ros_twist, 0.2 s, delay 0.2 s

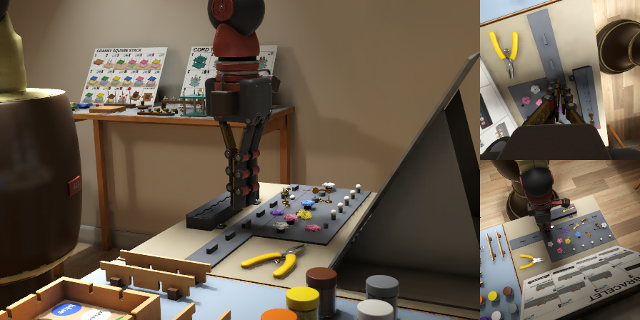R 557 -229 55, 0 0 -100, -85 53 0, 1. Camera 636 -1063 287, -9 97 -21, 100 9 -2

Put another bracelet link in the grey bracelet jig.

twist: {linear: {x: -0.072, y: 0.166, z: 0.005}, angular: {x: 0.00, y: 0.00, z: 0.00}}
gripper: {position: 0.000}
